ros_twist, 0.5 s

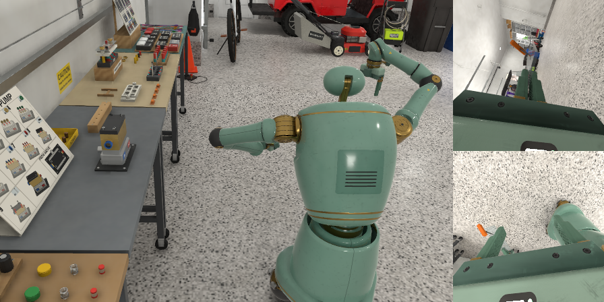R 543 -237 930, 0 0 -100, -87 -50 0, 93. L 612 140 649, 57 -82 9, 5 -7 -100, 5. Base. Camera -1221 599 1567, 87 -7 -49, -6 -100 4

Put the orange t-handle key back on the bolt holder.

right_twist: {linear: {x: -0.004, y: 0.000, z: 0.035}, angular: {x: 0.00, y: -0.01, z: 0.00}}
right_gripper: {position: 0.093}
left_twist: {linear: {x: -0.001, y: 0.000, z: 0.036}, angular: {x: 0.00, y: 0.00, z: 0.00}}
left_gripper: {position: 0.000}
cmd_vel: {linear: {x: 0.000, y: 0.000}, angular: {z: 0.000}}
